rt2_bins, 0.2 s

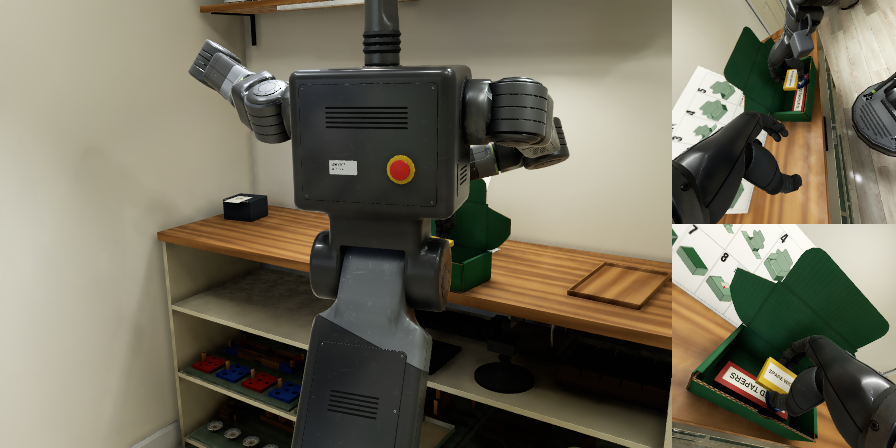R 418 5 922, 17 -8 -98, 91 -36 19, 39, tips 15 19 124, 23 73 125, 6 73 125, -10 43 56, -22 42 51. L 431 239 996, -3 10 -99, -26 96 10, 62, tips 15 -8 125, 24 -86 126, 6 -86 125, -10 -41 66, -21 -39 60. Base. Camera -1100 -349 1367, 90 37 -25, 37 -93 -3

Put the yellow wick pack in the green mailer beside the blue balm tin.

0 138 150 125 130 132 130 190 128 128 128 128 128 128 128 128 128 128 128 128 128 128 128 128 128 128 128 128 128 88 128 128 128 128 128 128 128 128 128 128 128 128 128 128 128 128 128 128
